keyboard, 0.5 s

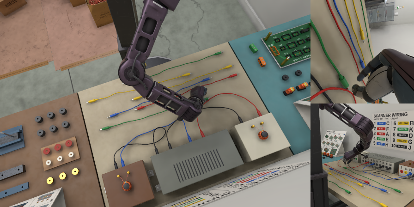R 171 917 377, 61 78 13, -22 0 98, 3, tips 13 26 103, 14 46 104, 5 36 62, -8 33 55, -18 33 50. Base. Camera 965, -5 93 36, 100 5 0

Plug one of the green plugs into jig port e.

> d2 f17 w3 q3 z3 thumb 0 -4 1 index -1 8 2 middle 0 0 1 little 0 0 1
